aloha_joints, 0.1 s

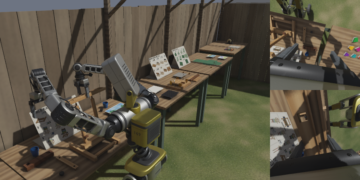R joints 125 -5 -114 43 140 -107 -45, 470 10 399, -18 0 -98, -98 -3 18, 72. L joints 1 128 25 89 130 -111 15, 326 397 477, 0 0 -100, 0 100 0, 110. Torso joints 369. Base. Camera -712 946 1036, 56 -73 -38, -79 -61 0
[0.011, 2.229, 0.437, 1.556, 2.276, -1.933, 0.266, 1.00, 2.183, -0.093, -1.984, 0.755, 2.443, -1.859, -0.792, 0.66, 0.369, 0.000, 0.000, 0.000]

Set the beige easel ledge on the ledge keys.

[0.012, 2.228, 0.437, 1.557, 2.276, -1.933, 0.267, 1.00, 2.177, -0.090, -1.982, 0.768, 2.438, -1.848, -0.789, 0.56, 0.369, 0.000, 0.000, 0.000]
